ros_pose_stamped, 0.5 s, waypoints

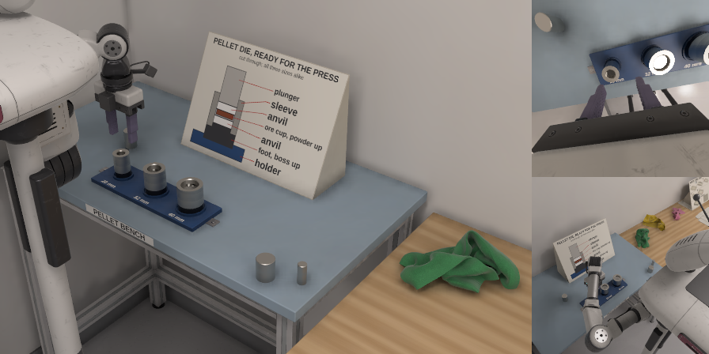R 548 141 140, 1 1 -100, 0 -100 -1, 53. Base. Camera -449 -1058 992, 66 52 -54, 62 -79 0
pose: {position: {x: 0.5477, y: 0.1405, z: 0.1398}, orientation: {x: -1.000, y: -0.002, z: -0.003, w: 0.005}}
gripper: {position: 0.0532}
base: {forward: 0.0000, left: 0.0000, turn_left: 0.000}

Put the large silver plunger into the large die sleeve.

pose: {position: {x: 0.5213, y: -0.0486, z: 0.1586}, orientation: {x: -1.000, y: -0.002, z: -0.002, w: 0.002}}
gripper: {position: 0.0562}
